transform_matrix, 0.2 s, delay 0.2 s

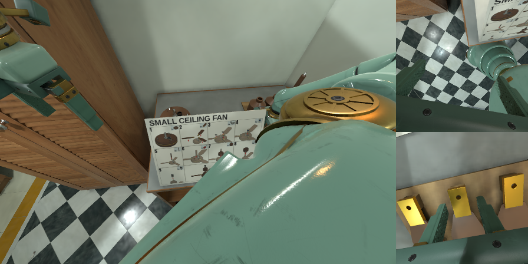R 142 -587 840, 0 0 -100, 76 -65 0, 46. L 404 -4 1208, 0 0 -100, -89 -46 0, 110. Base. Head -46 54. Camera 106 -53 1396, 40 -42 -81, -72 -70 0
right matrix: 0.652 0.758 -0.003 0.142 0.758 -0.652 0.002 -0.587 0.000 -0.003 -1.000 0.840; gripper: 0.046
left matrix: 0.455 -0.890 0.001 0.404 -0.890 -0.455 0.001 -0.004 0.000 -0.001 -1.000 1.208; gripper: 0.110
base: 0.000 0.000 0.000
head: -0.800 0.950

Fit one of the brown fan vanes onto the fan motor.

right matrix: 0.652 0.758 -0.003 0.139 0.758 -0.652 0.002 -0.586 0.000 -0.004 -1.000 0.839; gripper: 0.006
left matrix: 0.455 -0.890 0.000 0.404 -0.890 -0.455 0.001 -0.004 0.000 -0.001 -1.000 1.208
